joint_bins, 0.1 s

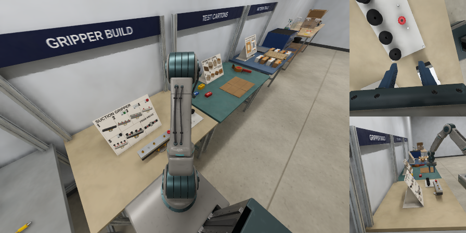R joints 43 35 -4 104 3 41 62, 413 -362 192, 0 0 -100, -94 35 0, 44. Torso joints 614. Base. Camera -18 96 826, 51 -46 -73, -67 -74 0

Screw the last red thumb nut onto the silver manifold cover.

137 134 136 123 120 127 95 101 128 128 128 128
